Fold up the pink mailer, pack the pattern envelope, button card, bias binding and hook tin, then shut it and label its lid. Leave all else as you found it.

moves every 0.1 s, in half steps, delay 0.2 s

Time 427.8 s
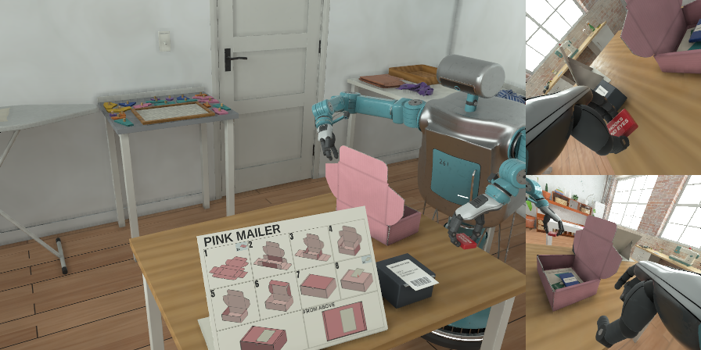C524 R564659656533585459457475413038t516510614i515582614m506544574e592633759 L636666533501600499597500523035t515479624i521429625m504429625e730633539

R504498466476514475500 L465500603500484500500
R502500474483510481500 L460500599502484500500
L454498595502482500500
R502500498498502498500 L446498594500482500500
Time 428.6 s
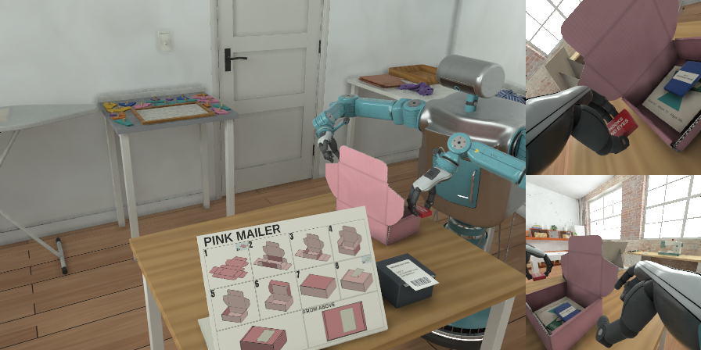C524 R565658646543566438441469426038t516510614i515582614m506544574e592637758 L618666574500600500588500547035t515479624i521429625m504429625e697631542

L454500559500488502500
L470500538500492502500t502490498i499506499
L487498517
hold
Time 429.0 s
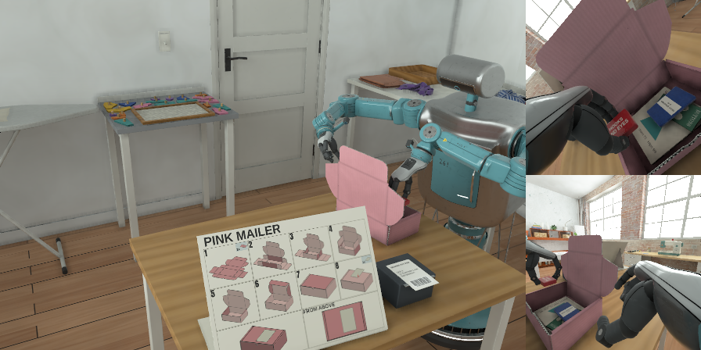C524 R565658646543566438441469426038t516510614i515582614m506544574e592637758 L606665590500600500582500557035t515479624i521429625m504429625e677629552

hold
hold
Ri500501501m500500501
Rt500496505i500507507m499500512 Lt500490499i500507499
Rt501488509i503515510m498511533
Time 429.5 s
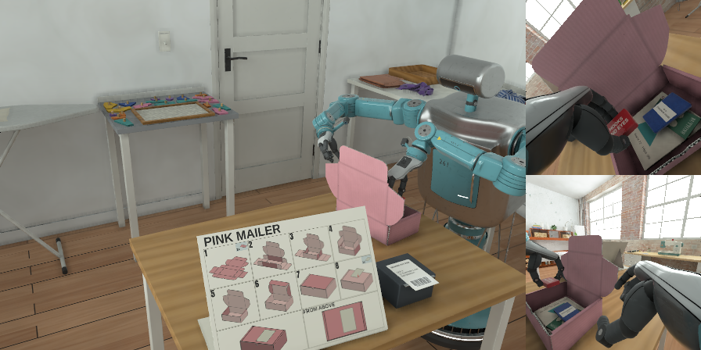C524 R565658646543566438441469426038t516510614i515582614m506544574e592636758 L605665592500600500581500559035t516479624i521428625m504429625e675629554

Rt497482509i504519508m498539547
Rt498483505i506515503m499559538
Rt500489501i504507500m500552518
Rt501495499m500525502
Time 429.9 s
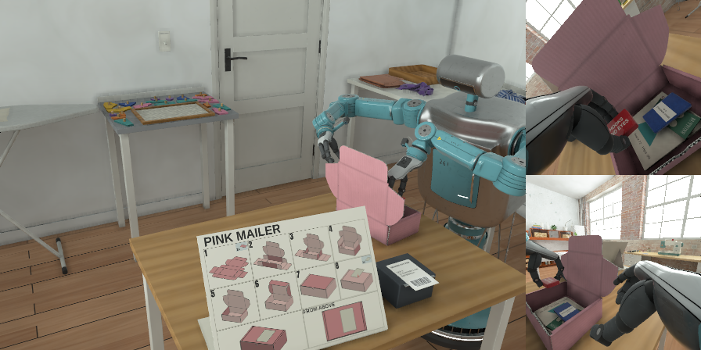C524 R565658646543566438441469426073t515496624i518602625m504565617e592636758 L605665592500600500581500558035t516480625i521429625m504429625e675629554

Rm500510499
Lt499489498
hold
hold
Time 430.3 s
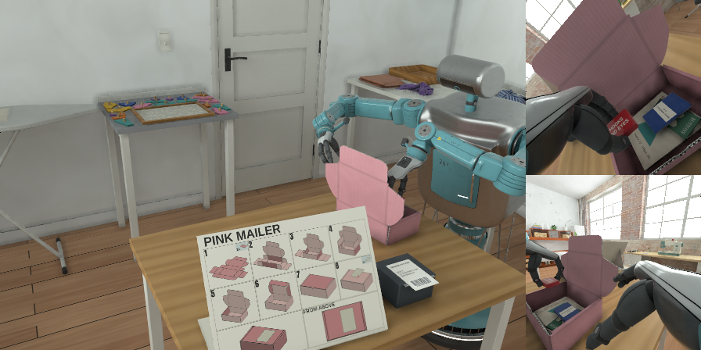C524 R565658646543566438441469426096t515488623i521606624m504604625e592636758 L605665592500600500581500558035t516480625i521429625m504429625e675629554

R484500471t500505501i500495501m500494500 L494516494
R464500444t500511501i500489501m500488500e464510446 L487534491
R443504432t500513501i500488501m500488500e457512427 L489556491
R430504434t500513500i500489500m500488500 L496568496
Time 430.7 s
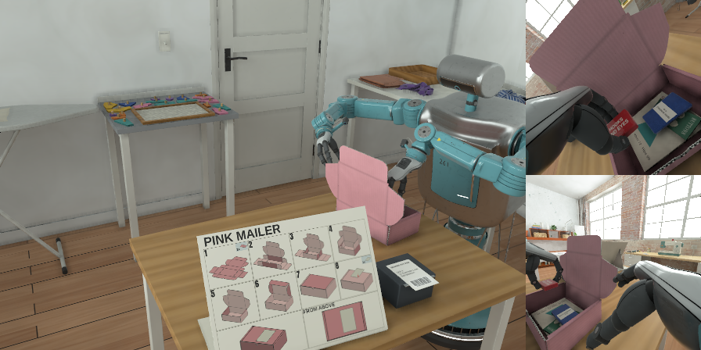C524 R563658643543566438441469426096t515490624i521602625m504603625e590637756 L604667592500600500581500558035t515480624i521429625m504429625e675629554

R422506439t500512500i500489500m500488500 L500570500
R422506439t500513500i500489500m500488500 L500566500
R442506434t500514500i500489500m500488500 L500552500500500500500
R467504428t500501500i500500499m500499500 L502538500
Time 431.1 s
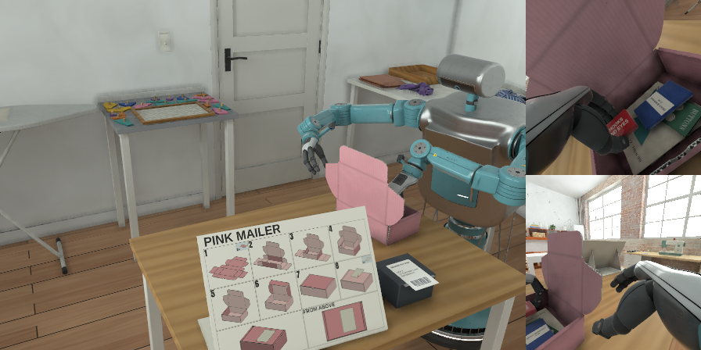C524 R548659629543566439441469425065t515507624i521587626m504587625e581641739 L603681591500600500581500558035t515480624i521429625m504429625e675636554

R498502438t500507499i500496499m500498499e489494447 L502524500
R519502455t500499500i500497500m500497500 L500516500
R519500477t500504500i500495500m500495500 L500508500
R508500493t500502500i500496500m500496500
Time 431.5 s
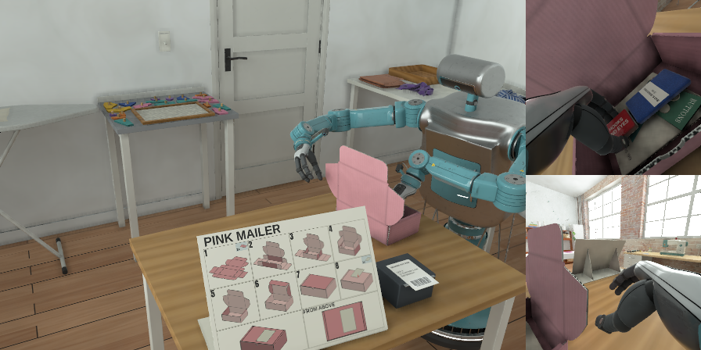C524 R543659615543566439441469425050t515515624i521581625m504581625e577642722 L603689591500600500581500558035t515480624i521429625m504429625e676642554

Rt501510499i500494499
Rt500501500i500499500
Rt500504500i500497500m500498500
Rt500497501i500501501m500499500 L500506500e500496500
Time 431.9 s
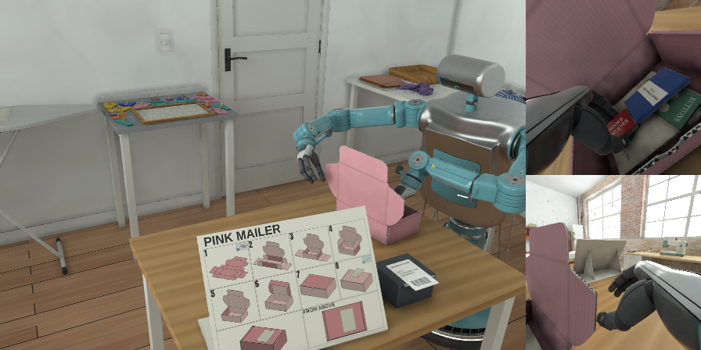C524 R545659614543566439441469426039t515521624i521574625m504576625e577641721 L603689591500600500581500558035t515480624i521429625m504429625e676642554

R502500502 L500510500
R516500507 L500510500
R529502514t500499500
R533502516
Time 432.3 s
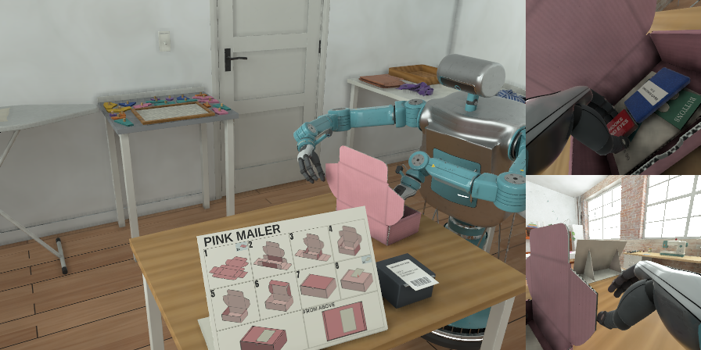C524 R546659614543566438441469426041t515519625i521575625m504575625e577641722 L603690591500600500581501558035t515480624i521429625m504429625e676641554

R531500516
R529500516 Lt502489498m500503499
R529500516t500498500
R531500514t501498500
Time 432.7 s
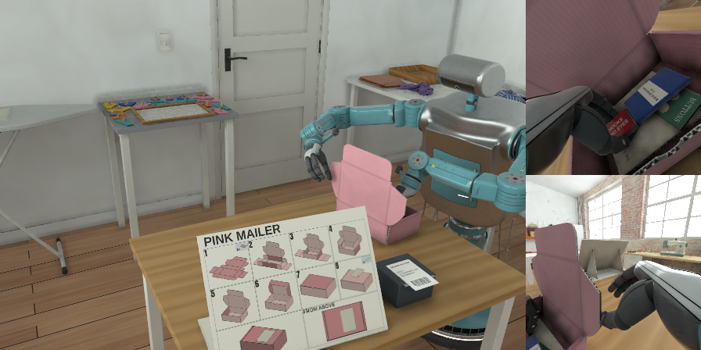C524 R552659618542566438441469426040t514520624i521575626m504575625e578641728 L603690591500600500581500558035t514480624i521429625m504429625e676642554

R535500512t502497500
R538500506
R542498497t503496500
R539500487e498480502
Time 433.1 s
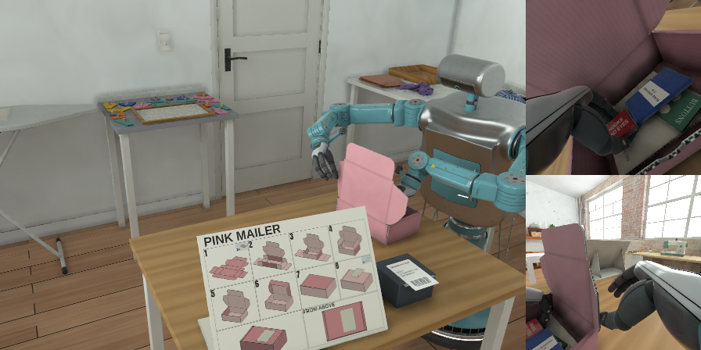C524 R559659620542566438441469426040t513520624i521575626m504575625e580640734 L603690591500600500581500558035t514480624i521430625m504430625e676642554

R537500482t504497501
R533500476t505497501
R530500472
R524500470
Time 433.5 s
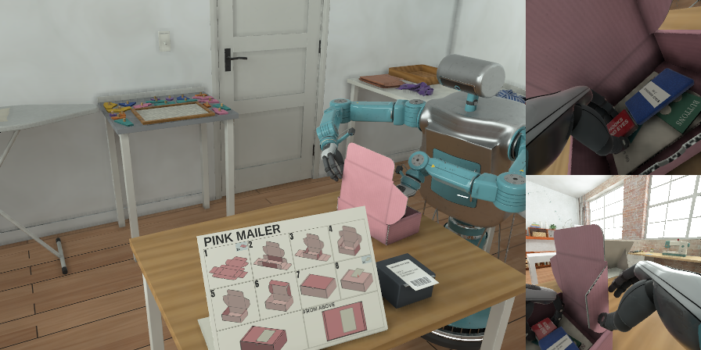C524 R567659618542567438441469426042t514518624i521575626m504575625e580636736 L603690591500600500581500558035t514480624i521430625m504430625e676642554

R518500471
R512500475t503500500
R507502480t503501500
Rt502502500
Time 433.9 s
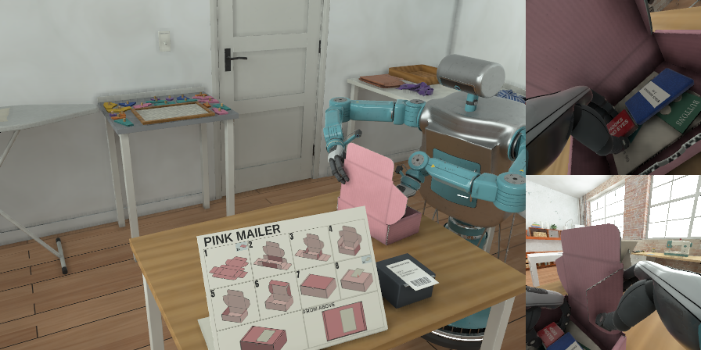C524 R571659612543566439441469426044t516516625i521576626m504575625e578634732 L603690591500600500581500558035t514480624i521430625m504430625e676642554

R500500494
Rt499504499i500497499m500499500
Rt499507499i500495499m500498500
hold
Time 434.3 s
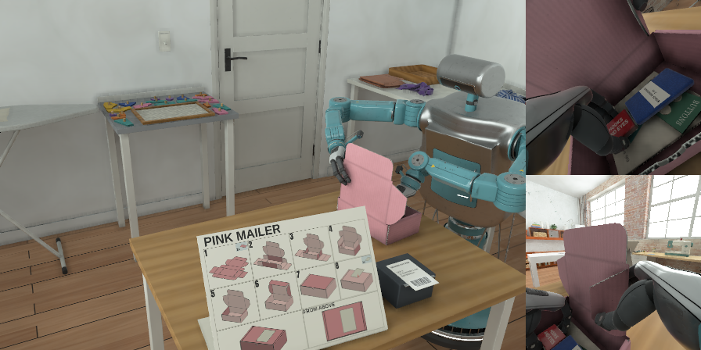C524 R572659611543567439441469426044t517516625i521576626m504575625e578633729 L603690591500600500581500558035t515480624i521430625m504429625e676642554

R506502504500504500500
R511500513500506500500t500504500 Lt503489498
R498498530t500502500i500497500e508486532
R475496546t501500500e513502543
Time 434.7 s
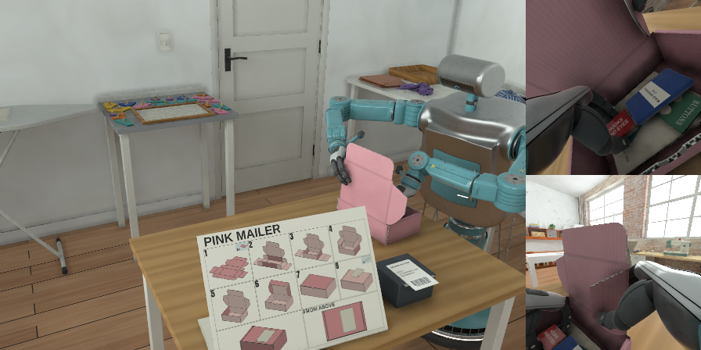C524 R573659611541567438439469427039t515520624i521575625m504573625e578632730 L603690591500600500581500558035t515480624i521430625m504430625e676642554

R460492557t501499500i500497500m500501500 L502504500
R454490559500500500500t500499500 L502500500
R454490559i500498500 L500498500
R457488555t499500500i500501500m500501500
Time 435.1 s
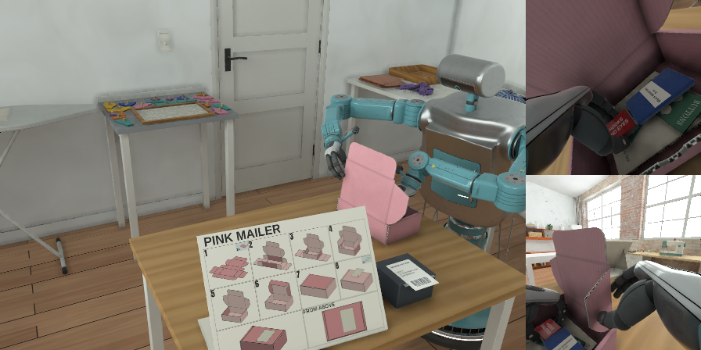C524 R567658621541566437439469427039t516520624i521574625m504573625e580632738 L603690591500600500581500558035t516480624i521430625m504430625e676642554

R474492534t499499500i500502500m500502500
R489498513
R498502500500500500500t500499500m500501500
hold
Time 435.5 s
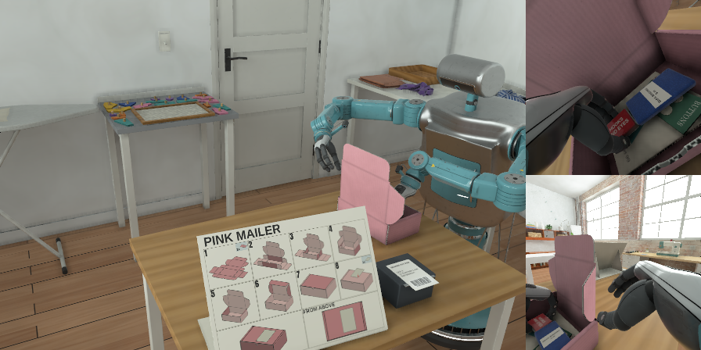C524 R560656630541566437439469427040t515519624i521574625m504575625e583635745 L603689591500600500581500558035t516480624i521429625m504430625e676641554

R506500504t500503500i500497500m500498500 Lt500491499i500505499m500502500
R529498522t500508500i500491500m500492500 Lt500497500i500502500m500501500
R555496543t500512500i500488500m500488500 Lt500501500i500499500m500499500
R574496559500500502500t500511500i500488500m500488500 Lt500501500i500499500m500499500
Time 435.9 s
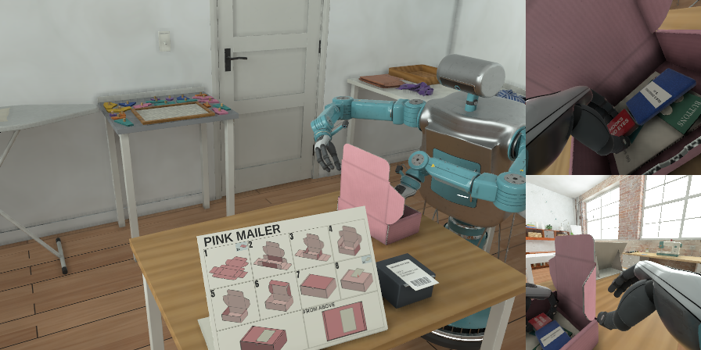C524 R561656631541566437439469427039t515520624i521573625m504574625e583635745 L603689591500600500581500558036t516480624i521429625m504429625e676641554

R582498561502500504500t500510500i500494500m500490500 L500496500t500502500i500498500m500498500
R573500543509494513500t500503500i500495500m500495500 L502478502500504500500t500502500i500498500m500497500
R559502520516486523500t500503500i500497500m500497500 L504454504500508500500t500505500i500494500m500494500
R546504503518484527500t500501499i500497499 L504434504t500503500
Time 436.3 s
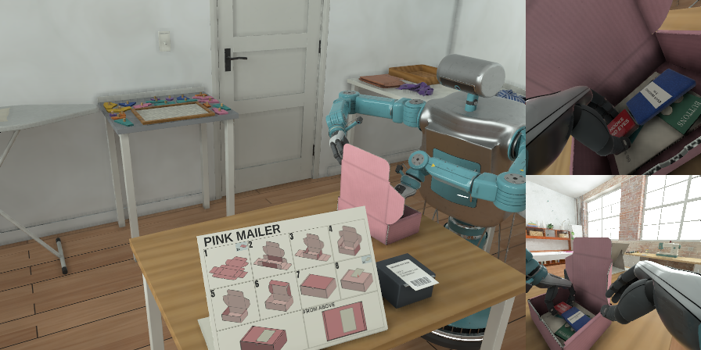C524 R577656643538568438439468427013t515533624i521561626m504561625e592633758 L603689591500600500581500558040t516482624i521427626m504428625e676641554

R536504496518484529500t501507498i500494498m500497499 L506422502500504500500t499502500m500496500e502456494
R529504490518484529500t500499500i500499500m499500500 L522420501504506506500e521458483
R525504486518484529500t500504499i500497499m500499499e478488469 L536428494511508511500
R523504482518484529500t500507498i500495498m500498499e476484467 L536448474519510517500
